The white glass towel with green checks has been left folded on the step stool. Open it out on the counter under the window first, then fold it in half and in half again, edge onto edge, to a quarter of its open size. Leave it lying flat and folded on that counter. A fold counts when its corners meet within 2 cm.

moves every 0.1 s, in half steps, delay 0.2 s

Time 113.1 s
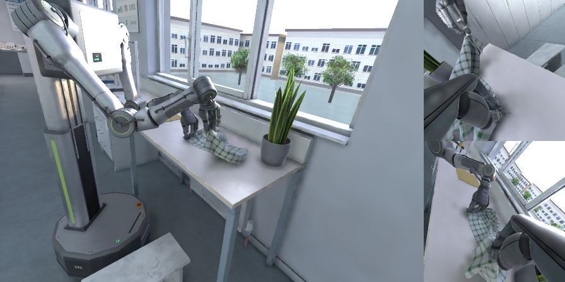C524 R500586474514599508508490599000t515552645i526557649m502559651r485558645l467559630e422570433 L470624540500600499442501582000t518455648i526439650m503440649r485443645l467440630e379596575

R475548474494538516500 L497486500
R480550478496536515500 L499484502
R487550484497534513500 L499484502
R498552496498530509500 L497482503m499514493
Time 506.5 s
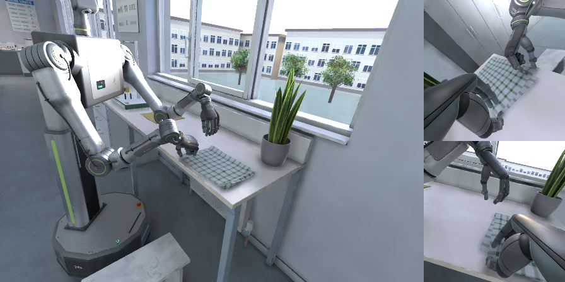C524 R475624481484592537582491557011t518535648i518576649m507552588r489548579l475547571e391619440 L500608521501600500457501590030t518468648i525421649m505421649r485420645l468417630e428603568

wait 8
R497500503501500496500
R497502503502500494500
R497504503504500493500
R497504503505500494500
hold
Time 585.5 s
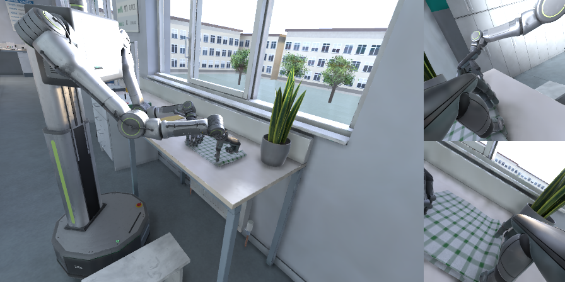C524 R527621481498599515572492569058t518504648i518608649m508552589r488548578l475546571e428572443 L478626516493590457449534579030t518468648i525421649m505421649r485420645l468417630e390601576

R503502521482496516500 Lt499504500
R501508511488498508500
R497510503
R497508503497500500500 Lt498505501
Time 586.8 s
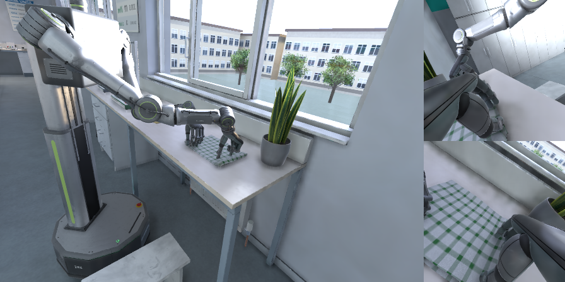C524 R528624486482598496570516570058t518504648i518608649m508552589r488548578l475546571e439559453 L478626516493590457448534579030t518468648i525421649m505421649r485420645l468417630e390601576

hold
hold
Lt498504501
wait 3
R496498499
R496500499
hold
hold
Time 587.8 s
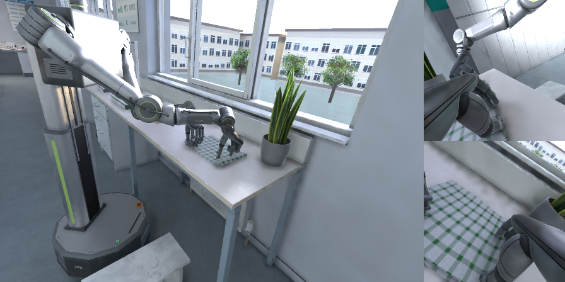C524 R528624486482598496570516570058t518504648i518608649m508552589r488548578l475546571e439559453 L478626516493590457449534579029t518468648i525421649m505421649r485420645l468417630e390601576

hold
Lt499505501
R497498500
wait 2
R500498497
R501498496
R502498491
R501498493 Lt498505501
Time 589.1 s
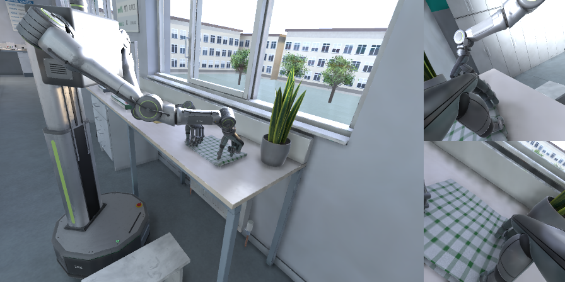C524 R528624485482598496570516570058t518504648i518608649m508552589r488548578l475546571e440558452 L478626516493590457449534579030t518468648i525421649m505421649r485420645l468417630e390601576

R498500499
hold
R500500497
R501500496 Lt498506500
R501498493
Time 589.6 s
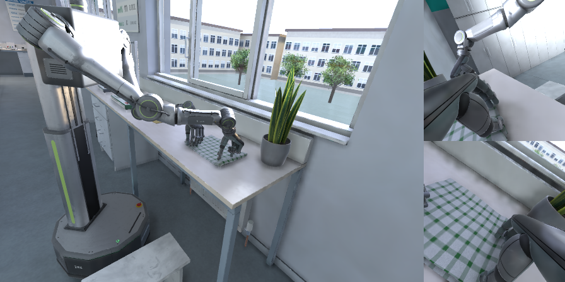C524 R529625485482598496570516570058t518504648i518608649m508552589r488548578l475546571e440558452 L478626516493590457449534579030t518468648i525421649m505421649r485420645l468417630e390601576

R502498491
hold
hold
Lt498505501
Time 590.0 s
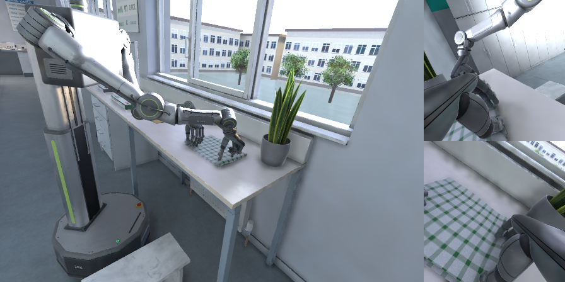C524 R530625484482598496570516570058t518504648i518608649m508552589r488548578l475546571e441557452 L478626516493590457449534579030t518468648i525421649m505421649r485420645l468417630e390601576

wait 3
R497498500
R497500500
hold
hold
Ri499500501 Lt499505501
hold
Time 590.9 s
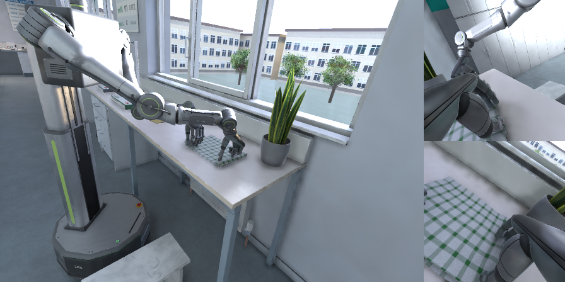C524 R530625484482598496570516570058t518504648i519608649m508552589r488548578l475546571e442556452 L478626516493590457449534579030t518468648i525421649m505421649r485420645l468417630e390601576

hold
R498498496i499500500 Lt499504501
R501500493
R502498491
R502498491i500501499
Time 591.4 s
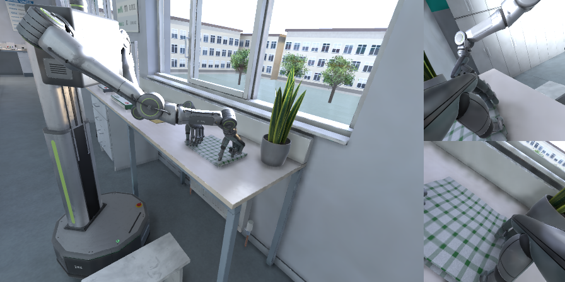C524 R530625484482598496570515570058t518504648i518607650m508552589r488548578l475546571e442556452 L478626516493590457449534579030t518468648i525421649m505421649r485420645l468417630e390601576

hold
hold
hold
Ri499500500 Lt498505501
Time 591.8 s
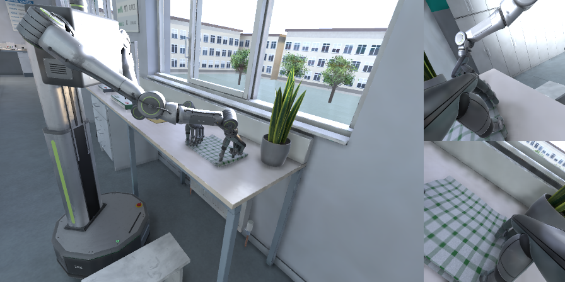C524 R531625482482598496570515570058t518504648i518608649m508552589r488548578l475546571e443554451 L478626516493590457449534579029t518468648i525421649m505421649r485420645l468417630e390601576

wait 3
R497494500
R496488499
R493482499505500497500
R485480496509502492500
R476482491518504484500i501500500
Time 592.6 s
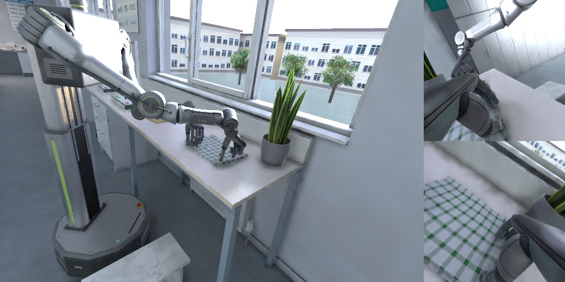C524 R531624482482598496570516570058t518504648i517608649m508552589r488548578l475546571e443554451 L478626516493590457449534579030t518468648i525421649m505421649r485420645l468417630e390601576

R466486487525506479500 Lt498506501
R462492486530506476500
R462496486532506474500
R469504490524504481500
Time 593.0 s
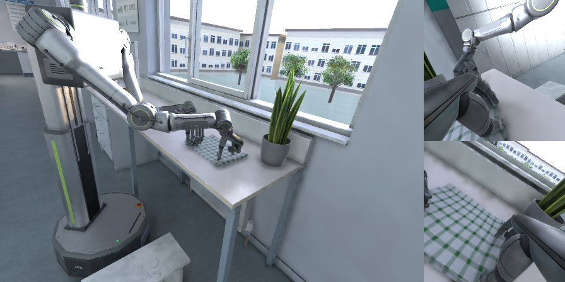C524 R528622481492599508572501569058t518504648i518608649m508552589r488548578l475546571e434566446 L478626516493590457449534579030t518468648i525421649m505421649r485420645l468417630e390601576

R481510495516502487500
R490512499
R497512500
R497508500
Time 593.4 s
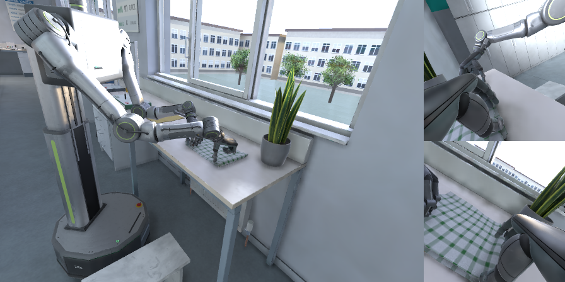C524 R524622480503598521573483567058t518504648i518608649m508552589r488548578l475546571e422578441 L478625516493590457449534579030t517468648i525421649m505421649r485420645l468417630e390601576

hold
hold
R497504500
R497510500 Lt499505500
hold
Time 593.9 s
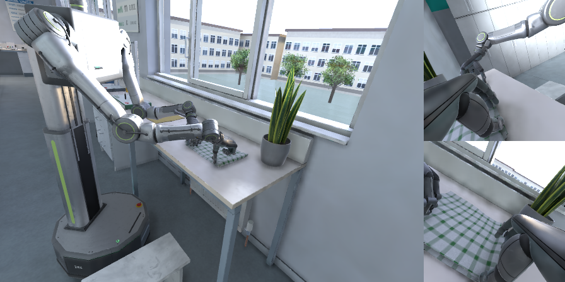C524 R524624480503598522573483567058t518504648i518608649m508552589r488548578l475546571e422578441 L478625516493590457449534579030t518468648i525421649m505421649r485420645l468417630e390601576

hold
hold
hold
R501500498 Lt499505501
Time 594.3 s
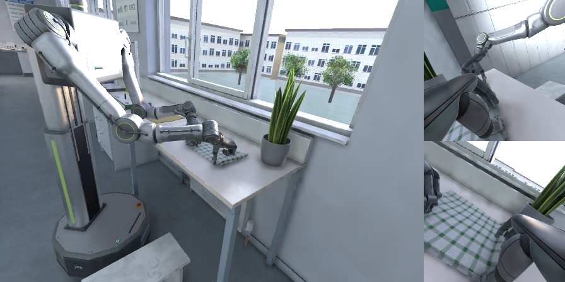C524 R524625480503598521573483567058t518504648i518608649m508552589r488548578l475546571e422578441 L478626516493590457449534579030t518468648i525421649m505421649r485420645l468417630e390601576

R504500495
R505500491
R506500490t499499499
R506500490t498499499
R506500490t497499499
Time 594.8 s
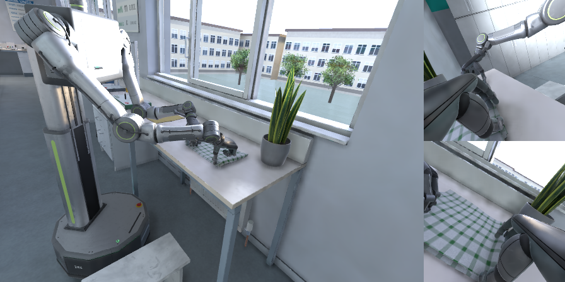C524 R524625479503598521573483566058t520504648i518608649m508552589r488548578l475546571e422578440 L478626516493590457449534579030t518468648i525421649m505421649r485420645l468417630e390601576

R504498493
Rt496500500
Lt499504501
hold
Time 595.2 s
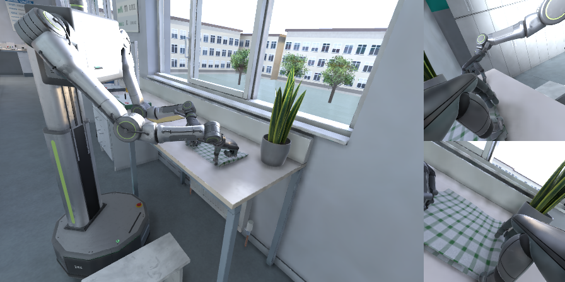C524 R526625478503598521573483566058t519504647i518608649m508552589r488548578l475546571e424576439 L478626516493590457449534579030t518468648i525421649m505421649r485420645l468417630e390601576

hold
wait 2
R498494499t498500501 L497498500
R498488499 L497492500
R497484500 L494488498
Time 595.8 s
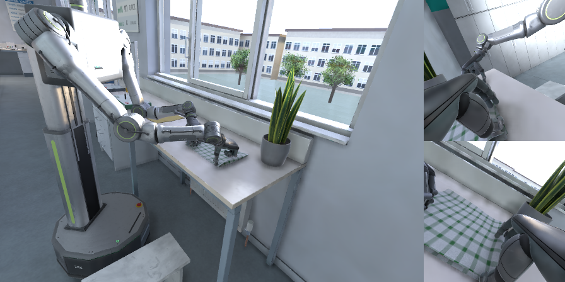C524 R526625478503598521573483566058t517504648i518608649m508552589r488548578l475546571e424576439 L478626516493590457449534579030t518468648i525421649m505421649r485420645l468417630e390601576

R496478499 L490482494
R493470499t502500499 L484472484
R491460495 L482462477t500498500
R490454494 L489454473t501497499
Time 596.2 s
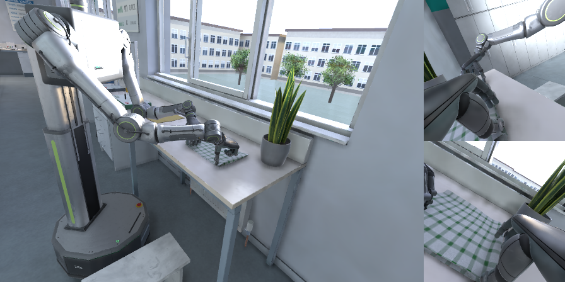C524 R526623477503598521573483566058t516504648i518608649m508552589r488548578l475546571e423577439 L478624516493590457448534579033t517472649i525421649m505421649r485420645l468417630e390601575

R490454494t501500500 L495452475
R494466498 L498464480
Lt500499500
hold
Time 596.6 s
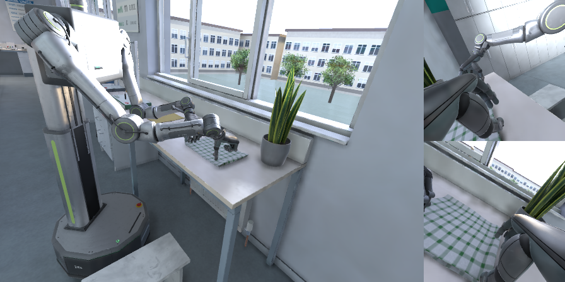C524 R524616476504598521573483566058t518504648i518608649m508552589r488548578l475546571e423577438 L476617512494590457448534579031t518469648i525421649m505421649r485420645l468417630e389601571

hold
hold
hold
L497500513497500497500
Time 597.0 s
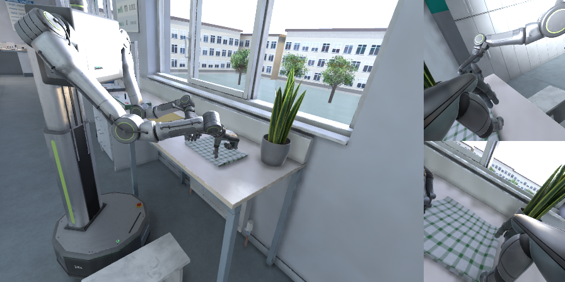C524 R524614476503598522573483566058t518504648i518608649m508552589r488548578l475546571e423577437 L476615511493590457449534579030t518468648i525421649m505421649r485420645l468417630e390601569

R497498500 L494504529497502495500
L490508549494502492500
L486510561493504489500
L486514567492504488500
L487518562493504489500
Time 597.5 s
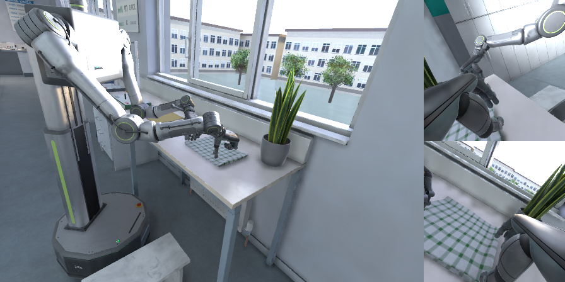C524 R524614476503598522573483566058t518504648i518608649m508552589r488548578l475546571e423577437 L475616514495589456450536579030t518468648i525421649m505421649r485420645l468417630e388601574

R497498500 L491522545495502493500
L492526525
L495524509498500499500
L499520502
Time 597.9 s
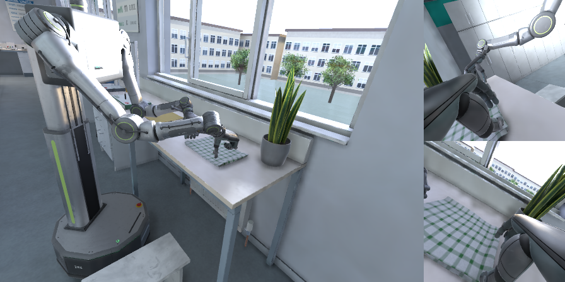C524 R524614476503598522573483566058t518504648i518608649m508552589r488548578l475546571e423577437 L473619525500588452454543578030t518468648i525421649m505421649r485420645l468417630e384602586

L498512499
hold
hold
hold
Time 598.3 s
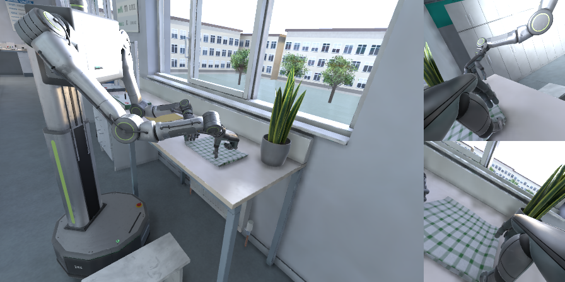C524 R524614476503598522573483566058t518504648i518608649m508552589r488548578l475546571e423577437 L473623526501587451454544578030t518468648i525421649m505421649r485420645l468417630e383602587

L500502497
L503506497
L503512497
L501512498
L498508499
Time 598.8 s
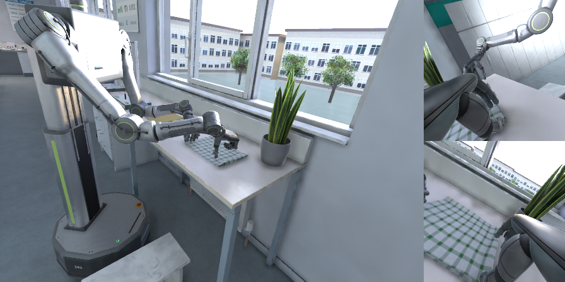C524 R524614476503598522573483567058t518504648i518608649m508552589r488548578l475546571e423577437 L473624526501587451454543578030t518468648i525421649m505421649r485420645l468417630e383603586

hold
hold
L497500497
L495500493
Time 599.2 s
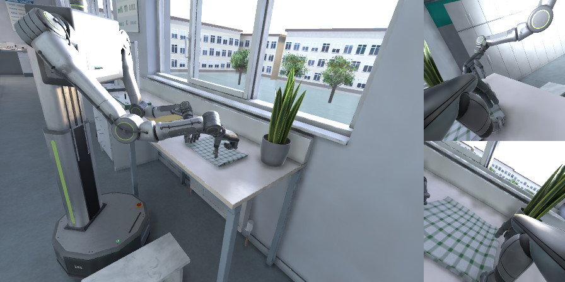C524 R524614476503598522573483567058t518504648i518608649m508552589r488548578l475546571e423577437 L474625526501587451454543578029t518467648i525421649m505421649r485420645l468417630e383603586

L495500491t500502500
L495500491
L494500492
L495500493t500502501
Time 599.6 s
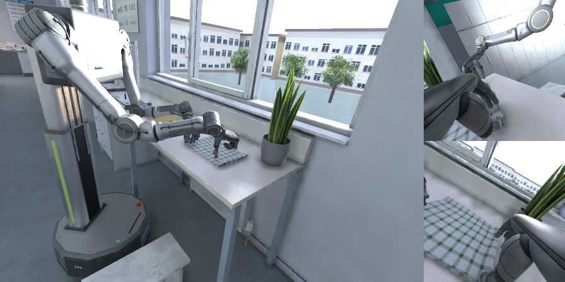C524 R524614476503598522573483566058t518504648i518608649m508552589r488548578l475546571e423577437 L473625525501587451454543578029t518467648i525421649m505421649r485420645l468417630e383603585

hold
L497500497
hold
hold
L498494499
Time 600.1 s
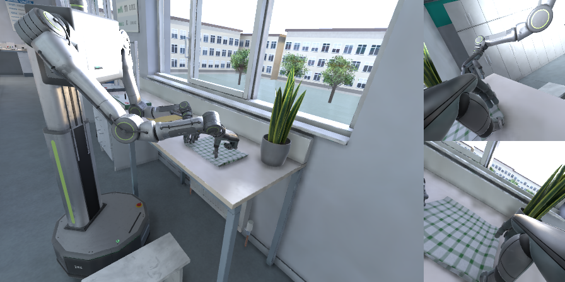C524 R524614476503598522573483566058t518504648i518608649m508552589r488548578l475546571e423577437 L473625524501588452454543578029t518467648i525421649m505421649r485420645l468417630e382603584

L497488497t500503500
L497478500
L497468500t500501500
L505458494t500499500
L514454486
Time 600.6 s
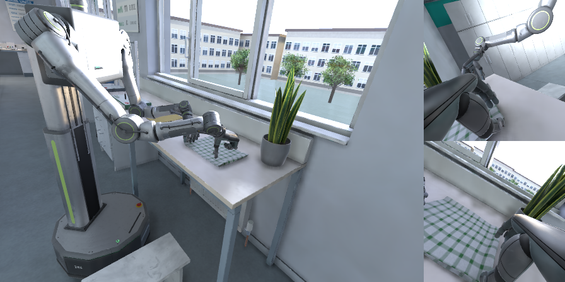C524 R524614476503598522573483566058t518504648i518608649m508552589r488548578l475546571e423577437 L473623524501587452454543578032t518470648i525421649m505421649r485420645l468417630e382603584

L526452478
L530458476t500499500
L523472482
hold
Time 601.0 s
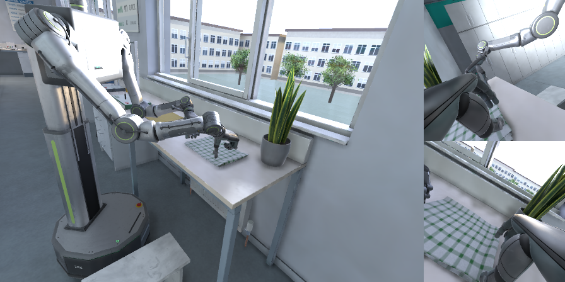C524 R524614476503598522573483566058t518504648i518608649m508552589r488548578l475546571e423577437 L476615521501587452454543578031t518469648i525421649m505421649r485420645l468417630e386602583

L500494497
hold
hold
R498494493501498498500t500499500 L495494509500496497500t500502500i500498500m500498500r500498500l500498500
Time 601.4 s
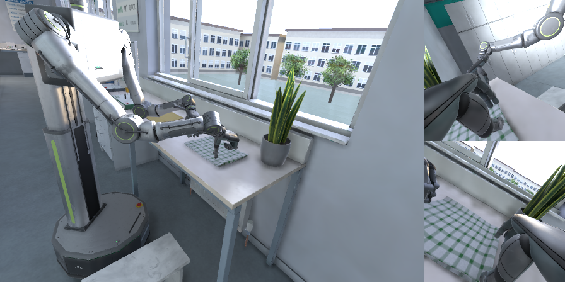C524 R524614476503598522573483567058t518504648i518608649m508552589r488548578l475546571e423577437 L478613519500587452454543578030t518468648i525421649m505421649r485420645l468417630e390601581

R500488484501496496500t500496500i500504500 L493490520498490496500t500505500i500494500m500494500r500495500l500495500
R503476471501492493500t500492500i500507500 L489482541499480492500t500509500i500491500m500491500r500492500l500492500
R504468461501488490500t500490500i500510500 L484476557501470490500t500511500i500489500m500490500r500490500l500490500
R504464451502484488500t500489500i500510500 L479474571502464486500t500511500i500489500m500489500r500489500l500489500
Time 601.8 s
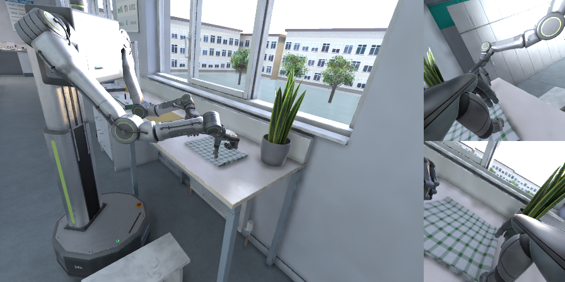C524 R525613475504597522571482567061t518502648i518610649m508552589r488548578l475546571e423577436 L478612522504587451452544576037t518471648i525417649m505417649r485416645l467414630e388601582

R504466446505484488500t500491499i500509499 L479476579502460486500t500511500i500489500m500489500r500489500
R504472439506482487500 L479486584502458486500t500511500i500489500m500489500r500489500l500490500
R503480434507482488500 L480496590503458487500t500512500i500489500m500489500r500489500l500492500
R502488432507482488500 L480506593503458487500t500512500i500489500m500489500r500489500l500491499
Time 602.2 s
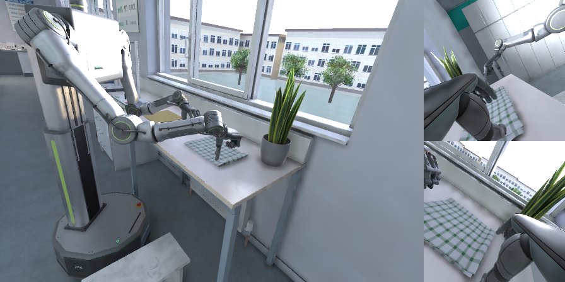C524 R526607466509597524564476573081t518489647i518623648m508552589r488548578l475546571e424574429 L476608534521587455440548564064t518485648i525403649m505403649r485403645l467402630e376604589

R502492432509482486500 L479510594504458485500t500512500i500489500m500489500r500489500l500492498
R502492432509482486500 L479514594504456485500t500511500i500489500m500489500r500489500l500489496
R502490432509482486500 L479514594504456485500t500511500i500491500m500489500r500489500l500490496
R503490434507482488500 L481512591504458485500t501510499i500490499m500489500r500490500l500491496
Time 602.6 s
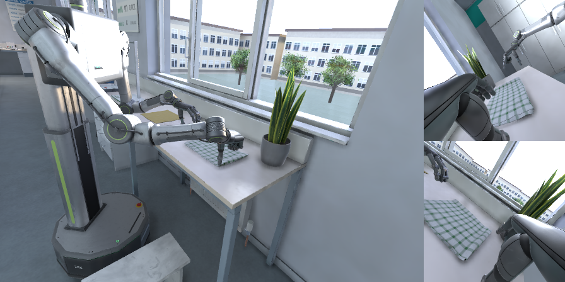C524 R527606455514594530552468579082t518487647i518623648m508552589r488548578l475546571e426570419 L473608551538585463430552548093t517500648i525389649m505389649r485389645l467390629e359604597

R503492440509484489500 L484512585505462488500t501508498i500492499m500491500r500491500l500493496
R503494453506488492500 L485510568503470490500i500496500m500495500
R501494464505492494500 L489508548504478493500t500502499i500498500
L494504526t500501500
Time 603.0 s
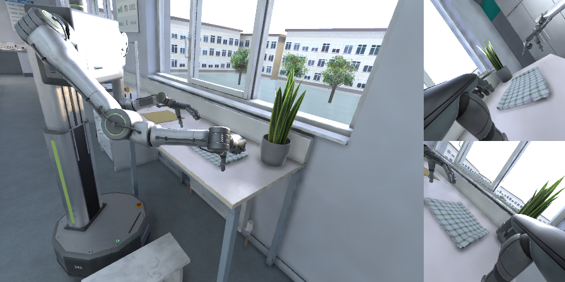C524 R528604444517591537541460582082t518487647i518623648m508552589r488548578l475546571e429563411 L470611567552582476424557531114t518511647i525376648m505376649r485376645l467379623e344602602

hold
Ll500501501
hold
Ll499500500
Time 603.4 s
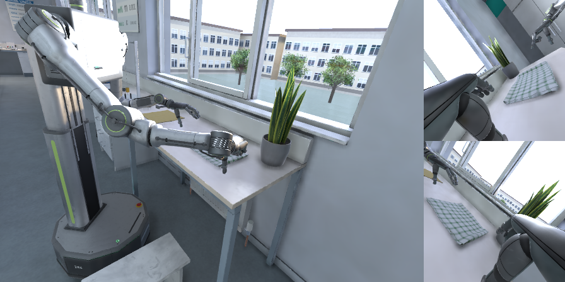C524 R529604441518590539538457582082t518487647i518623648m508552589r488548578l475546571e431560409 L470611572555581481423559527114t518513647i525376648m505376649r485374645l467377622e339601603

R497498500 L497498500l500499500
hold
hold
hold
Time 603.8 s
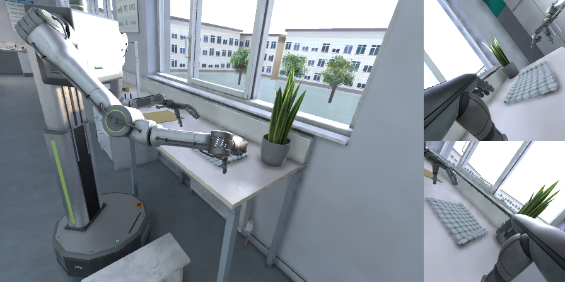C524 R529604440518591538538458582082t518487647i518623648m508552589r488548578l475546571e431560409 L470611572555581481423559527114t518513647i525376648m505376649r485374645l467378623e339601603

hold
hold
hold
hold
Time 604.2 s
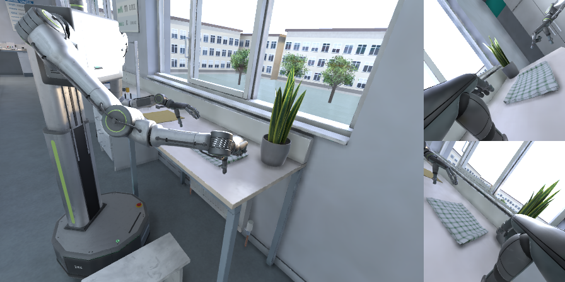C524 R529604440518591538538458582082t518487647i518623648m508552589r488548578l475546571e431560409 L470611572555581481423559527114t518513647i525376648m505376649r485374645l467377622e339601603

hold
hold
hold
hold
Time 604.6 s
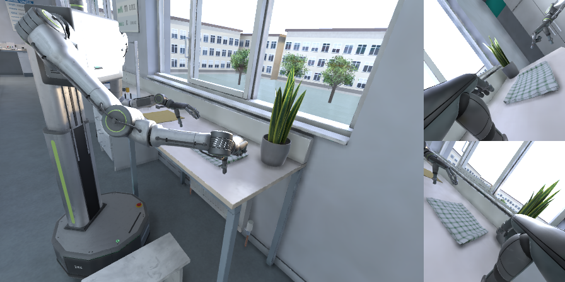C524 R529604440518591538538458582082t518487647i518623648m508552589r488548578l475546571e431560409 L470611572555581481423559527114t518513647i525376648m505376649r485374645l467377622e339601603

hold
hold
hold
hold
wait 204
done
